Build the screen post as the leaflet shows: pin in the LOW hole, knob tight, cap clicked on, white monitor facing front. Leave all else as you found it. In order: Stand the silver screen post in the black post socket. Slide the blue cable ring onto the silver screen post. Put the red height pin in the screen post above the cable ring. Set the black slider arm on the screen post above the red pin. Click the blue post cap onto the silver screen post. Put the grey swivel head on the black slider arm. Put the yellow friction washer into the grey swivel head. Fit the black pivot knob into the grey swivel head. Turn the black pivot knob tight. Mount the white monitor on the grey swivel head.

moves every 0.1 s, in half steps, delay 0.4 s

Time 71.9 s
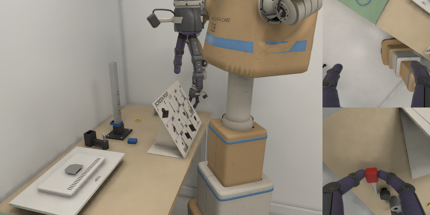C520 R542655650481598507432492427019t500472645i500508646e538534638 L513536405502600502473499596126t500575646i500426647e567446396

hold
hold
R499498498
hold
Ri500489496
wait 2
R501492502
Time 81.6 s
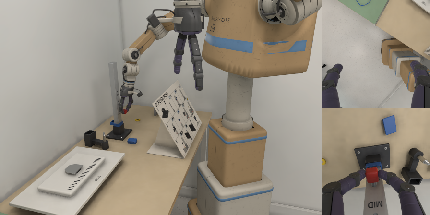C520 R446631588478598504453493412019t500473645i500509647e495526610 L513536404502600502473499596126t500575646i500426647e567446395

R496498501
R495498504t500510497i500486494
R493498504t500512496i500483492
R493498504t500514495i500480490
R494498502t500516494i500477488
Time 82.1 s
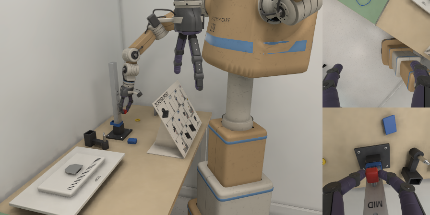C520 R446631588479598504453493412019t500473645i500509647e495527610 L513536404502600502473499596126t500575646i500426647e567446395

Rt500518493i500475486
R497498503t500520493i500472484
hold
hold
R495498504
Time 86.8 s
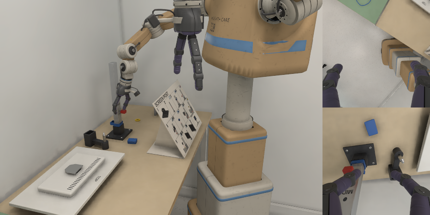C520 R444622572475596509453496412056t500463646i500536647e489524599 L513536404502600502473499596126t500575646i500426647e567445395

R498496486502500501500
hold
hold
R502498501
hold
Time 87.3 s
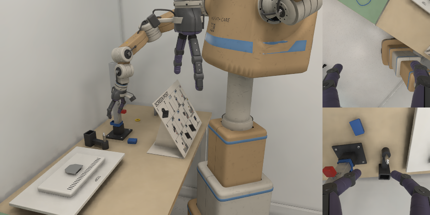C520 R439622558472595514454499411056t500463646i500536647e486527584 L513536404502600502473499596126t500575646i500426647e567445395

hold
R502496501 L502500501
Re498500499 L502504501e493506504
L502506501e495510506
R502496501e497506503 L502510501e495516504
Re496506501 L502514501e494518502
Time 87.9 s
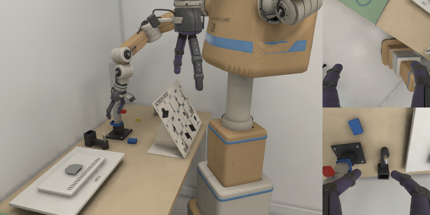C520 R439622557472595515454500411056t500463646i500536647e486527583 L513536404502600502473499596126t500575646i500426647e567445395

Re496506501 L502518501e494522502
Re497510503 L504522501e494526502
Re495514506 L504524501e494528502
Re495516506 L502526501e494532502
R502496501e495516506 L503530503e492534502
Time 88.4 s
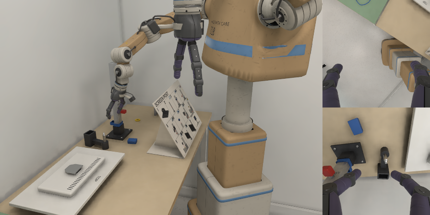C520 R439622557471595514454500411056t500463646i500536647e485528584 L513540404502600502473499596126t500575646i500426647e567448396

R502496501500500500500e495516506 L503534503e492536502
R502496501e495516504 L502536501e492540502
Re495518504 L502538501e494542502
Re494518502 L502538501e494542502
Re494520502 L504542501e494544502
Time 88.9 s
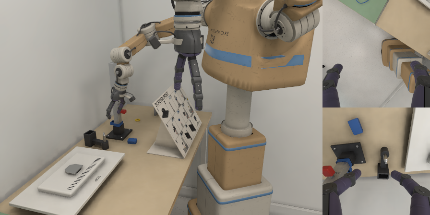C520 R439622557471595514454500411056t500463646i500536647e484531587 L513547404502600502473499596126t500575646i500426647e567456396

Re494522502 L502542501e494544502
Re496522499 L502540501e492544500
Re496520499 L502542501e492544500
Re496518499 L502542501e492544500
Re495514497 L502542501e492544500
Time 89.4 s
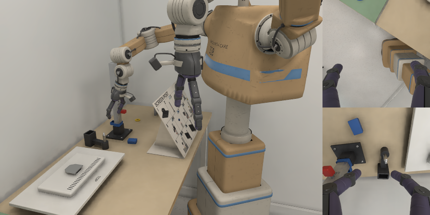C520 R439622557471595514454499411056t500463646i500536647e483536589 L513560404502600502473499596126t500575646i500426647e567467395

Re494504495 L502540501e492542500
Re494498495 L502538501e494540502
Re494498495 L502538501e494542502
R502498501500500500500e496500495 L502538501e494542502
Re499502496 L502534501e494540502
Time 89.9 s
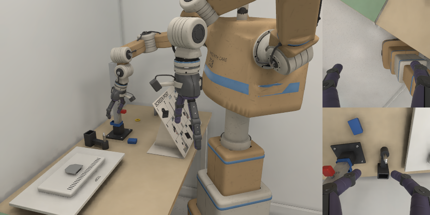C520 R439622557471595514454499411056t500463646i500536647e482541590 L513572404502600502473499596126t500575646i500426647e567479395

Re498504494 L502532501e495540504
Re500506494 L502528501e497538505
Re500506494 L502526501e495534504
Re500504494 L502522501e494528502
Re500504494 L502520499e494524502
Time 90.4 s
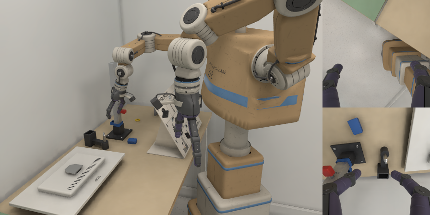C520 R439622557471595514454499411056t500463646i500536647e481541591 L513582404502600502473499596126t500575646i500426647e567490395

R502500501 L502518499e494520502
L502514501e492516502
L502508501e494512502
L502506501
hold
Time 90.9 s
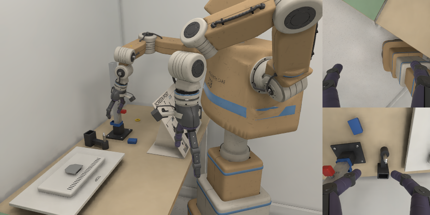C520 R439622557471595514454499411056t500463646i500536647e482542591 L513590404502600502473499596126t500575646i500426647e567499396

hold
hold
R500500500t500505500i500495500e500494492
R494502502e499492490
R486506502t500501500i500499500e499496488
R480510504501500502500t500506499i500490498e498498486
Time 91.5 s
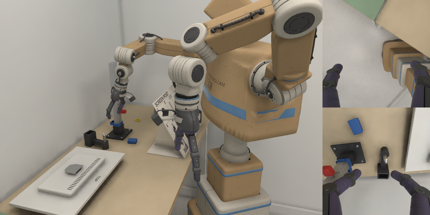C520 R439622557471595514454499411056t500463646i500536647e482543591 L513592404502600502473499596126t500575646i500426647e567501396

R473514506t500501500i500499500e496512487
R466518506501500502500t500508499i500489498e493524483
R460524505501500502500t500499501i500503501e494524479
R454526505501500504500
R452528506
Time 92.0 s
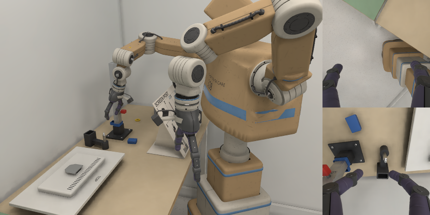C520 R436624557471595515454500411047t500468646i500531646e481542589 L513593404502600502473499596126t500575646i500426647e567501395

R454530507501500504500
R459534508
R465538508499500504500
R471542508
R479544508
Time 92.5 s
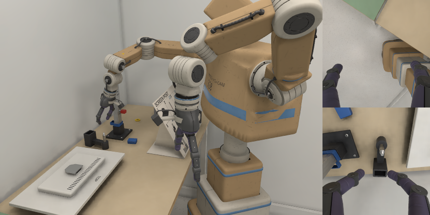C520 R425630558470594516454500411043t500469646i500529647e480548582 L513593404502600502473499596126t500575646i500426647e567501396

R485544506
R493540504
R497532503
R499524502
R501518502
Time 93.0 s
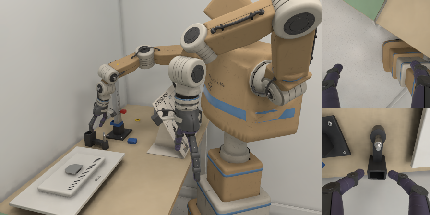C520 R414643561469594516453499411045t500469647i500531647e479557574 L513593404502600502473499596126t500575646i500426647e567501396

R501510504501500502500
R503504503
hold
hold
hold
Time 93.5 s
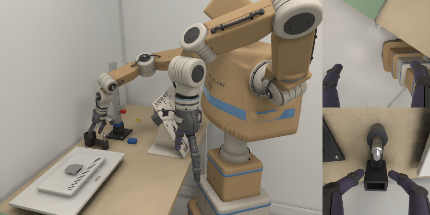C520 R412652561468594516454499411045t500469647i500531647e480565569 L513593404502600502473499596126t500575646i500426647e567501396

hold
hold
R507496504
hold
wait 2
R506500500
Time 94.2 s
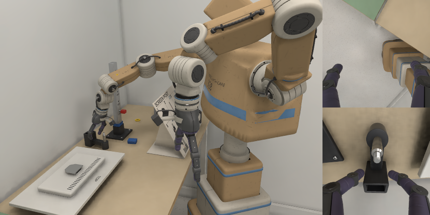C520 R411652561468593516454499411045t500469647i500531647e480566569 L513593404502600502473499596126t500575646i500426647e567501396

R506504500
R506512500
R506520498500498500500
R504524499
R504522501
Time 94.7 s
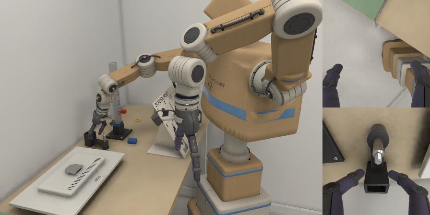C520 R412653562468593516454499411045t500469647i500531647e480566569 L513593404502600502473499596126t500575646i500426647e567501396

R506516500
R504510501
hold
hold
hold
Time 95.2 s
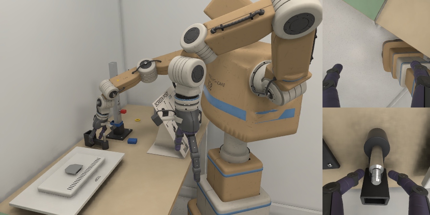C520 R412659561468593516454499411045t500469647i500531647e482571565 L513593404502600502473499596126t500575646i500426647e567501396

hold
hold
R507496504
hold
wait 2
Rt500506500i500495500
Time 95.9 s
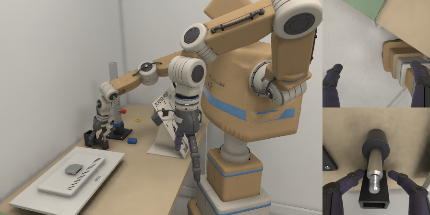C520 R411660561468593516454499411045t500469647i500531647e483573563 L513593404502600502473499596126t500575646i500426647e567501396

hold
Rt500506500i500495500
Rt500506500i500495500
Rt500506500i500495500
Rt500506500i500495500
Rt500501499i500495500
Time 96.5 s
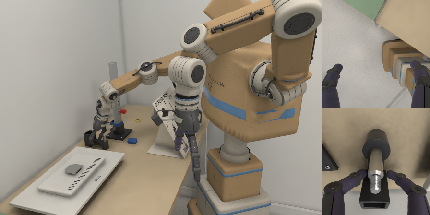C520 R412660561468593516454499411036t500474647i500527647e482573563 L513593404502600502473499596126t500575646i500426647e567501396

R507496502t500500499i500495500
Rt500502499i500499500
Rt500515495i500483493
Rt500526488i500467482
Rt500533482i500456472
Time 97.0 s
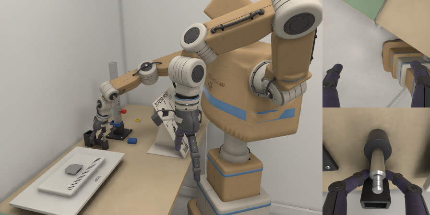C520 R412660561468593516454499411024t500480647i500521647e482573563 L513593404502600502473499596126t500575646i500426647e567501396

hold
Rt500531483
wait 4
R507492502
hold
hold
hold
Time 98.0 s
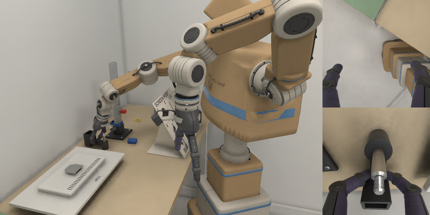C520 R412661561468593516454499411019t500483645i500519646e482573564 L513593404502600502473499596126t500575646i500426647e567501396

R506492500 L502494501
R506484500e504498486 L502488501e492492502
R507474502e508490483 L502478501e492480500
R507464502e509482481 L502468501e492472500
R509454502e506470486 L502460501e492464502
R509444502e505462488 L502450501e495458504
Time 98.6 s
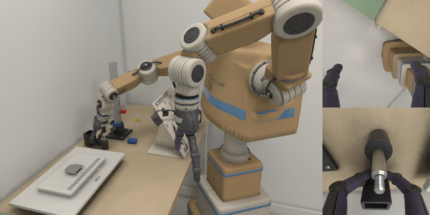C520 R412660561468593516454499411019t500483645i500519646e482573564 L513592404502600502473499596126t500575646i500426647e567501396

R507442504e504458491 L502446501e495456506
R509446504e502458493 L502448501e495458506
R509452502e503460495 L504456501e492462502
R509456504e503460495 L502458501e492462502
R509452502e501458498 L502456501e492460502
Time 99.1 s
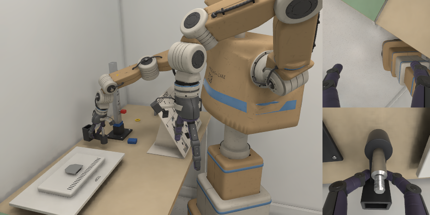C520 R411652561468593516454499411019t500483645i500519646e484565561 L513585404502600502473499596126t500575646i500426647e568492396

R509454502e503460495 L502458501e492460502
R509454504e503460497 L504458501e492460502
R509452504e500458500 L504456501e492460502
R507448504e500454500 L502452501e492460502
R507454502e501460496 L503458503e490462501
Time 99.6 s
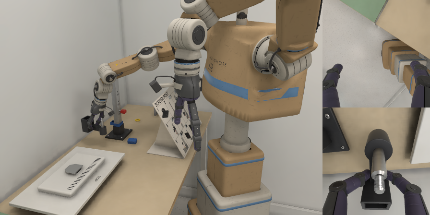C520 R411640561468593516454499411019t500483645i500519646e484554560 L513572404502600502473499596126t500575646i500426647e568481396

R509454502e501460496 L502458501e490462503
R509452502e500458500 L502456501e492460502
R509452504e499458498 L502456501e492460502
R509454504e501462496 L503460503e490462501
R509452504e501460496 L502458501e490460503
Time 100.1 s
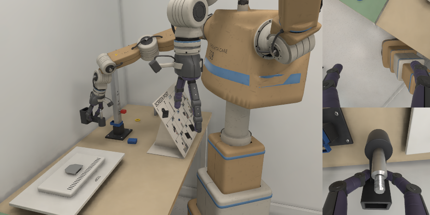C520 R411627561468593516454499411019t500483645i500519646e484542560 L513559404502600502473499596126t500575646i500426647e568469396

R509450502e499458498 L502454501e492460502
R509452502e500458500 L504454501e492460502
R509454504e501460498 L504458501e492460502
R509456504e503464495 L502460501e490462501
R509462504t500530484i500456471e505470490 L502466501e487466499
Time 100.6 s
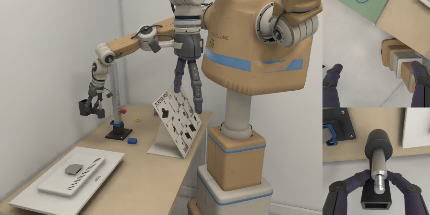C520 R411616561468593516454499411019t500483645i500519646e484531560 L513548404502600502473499596126t500575646i500426647e568458396

R509472502e505480490 L502478501e487474499
R509484502 L502488501e490488501
hold
hold
hold
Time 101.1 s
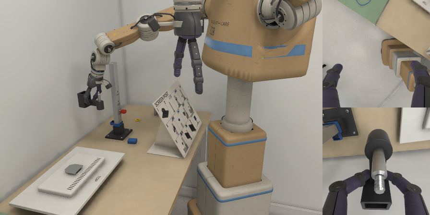C520 R411606561468593516454499411019t500483645i500519646e485521559 L513538404502600502473499596126t500575646i500426647e568447396

hold
R509490504
R509488504
R511484503
R516476504500498500500
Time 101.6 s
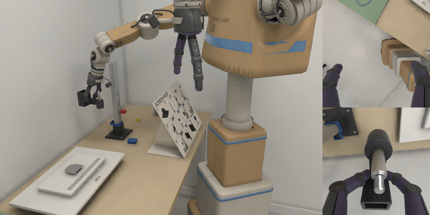C520 R411604561468593516454499411019t500483645i500519646e485519559 L513536404502600502473499596126t500575646i500426647e567445396

R518466505
R523454506500498500500
R524444505500496500500
R526438505498496499500 L504496501
R526434505498496499500
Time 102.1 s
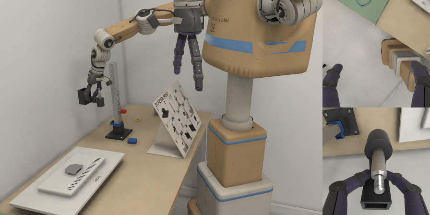C520 R412602561468593516455499411019t500483645i500519646e483515565 L513536404502600502473499596126t500575646i500426647e568445396

R527434507499496498500
R527434507499496498500
R527436507499496498500
R527436509501496498500
R531438512501496498500e509458524
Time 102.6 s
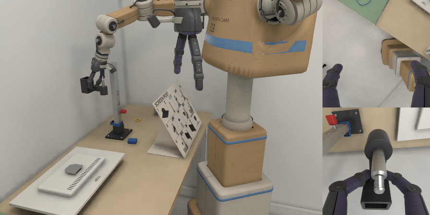C520 R418586562466593514458498409019t500483645i500519646e480502581 L513536404502600502473499596126t500575646i500426647e568445396

R534442515500496500500e512448528
R537446521499496498500e514448527
R541448526499496498500e519446530
R542452530501494498500e522454533
R542456532501494498500e525458535
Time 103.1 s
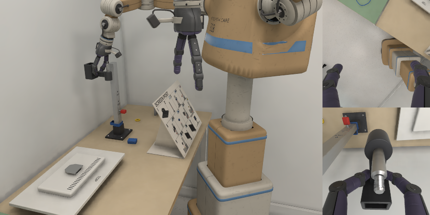C520 R424570565466593513462499407019t500483645i500519646e482491591 L513536404502600502473499596126t500575646i500426647e568445396

R540460530499496498500e524466533
R537462527499496498500
R531470522e519480522
R523476516e516476512
R517482510502498499500
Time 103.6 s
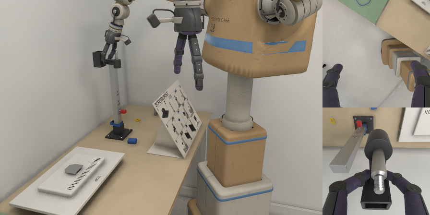C520 R433558571465593511466499406019t500483645i500519646e489478603 L513536404502600502473499596126t500575646i500426647e568445396

R512486505
R509492502
hold
hold
hold
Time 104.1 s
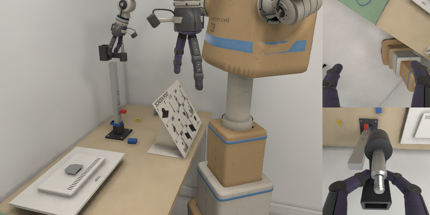C520 R440552576465593510469499405019t500483645i500519646e494472610 L513536404502600502473499596126t500575646i500426647e567445396

hold
hold
R501496498
R501498498
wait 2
R504496507
R507496517
